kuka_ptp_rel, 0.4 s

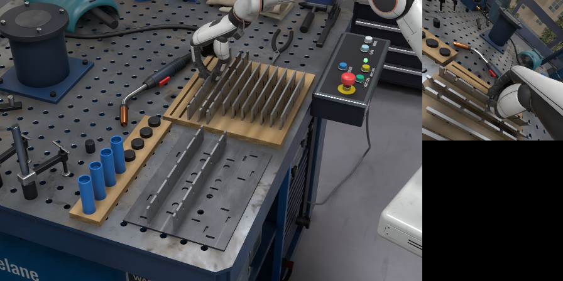R joints 5 42 74 14 38 -49, 821 -5 53, -4 -1 -100, 95 29 -4, 0, tips 21 56 176, 34 77 178, 9 77 178, -14 57 90, -30 56 81. Torso joints 542. Base. Camera -189 1246 1129, 49 -60 -63, -78 -63 0

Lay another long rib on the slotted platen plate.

PTP_REL {A1 0.09, A2 -1.23, A3 0.35, A4 0.52, A5 0.23, A6 -0.40}
GRIP(0.6)
SET_ring({ring_x -0.3, ring_y 0.8, ring_z -6.2})
SET_little({little_x -0.2, little_y 2.0, little_z -4.9})
